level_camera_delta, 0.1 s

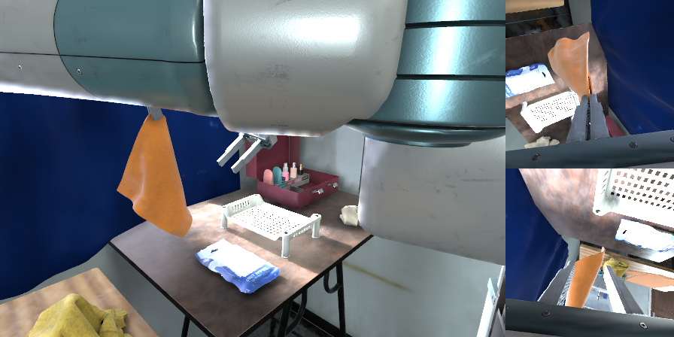R -73 243 909, -62 58 -53, 71 14 -69, 56. L -236 72 747, 4 87 49, -68 -33 65, 3. Base. Camera 461, 0 27 96, 100 -1 0

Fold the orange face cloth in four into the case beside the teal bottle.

R498500497499501501496 L500498500500501501497 B500500500
